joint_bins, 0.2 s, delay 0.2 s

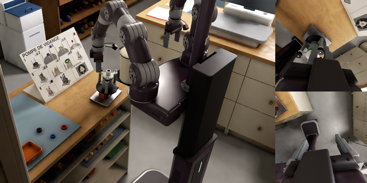R joints 29 -8 30 125 0 33 -29, 278 -302 311, 0 0 -100, 0 -100 0, 94. L joints -18 40 25 77 -1 36 66, 496 53 187, 2 0 -100, 74 -68 1, 24. Torso joints 888. Base. Camera -576 998 1159, 50 -61 -62, -74 -67 6

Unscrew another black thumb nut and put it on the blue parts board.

127 127 128 129 128 128 129 255 129 127 127 128 129 131 134 0 128 128 128 128
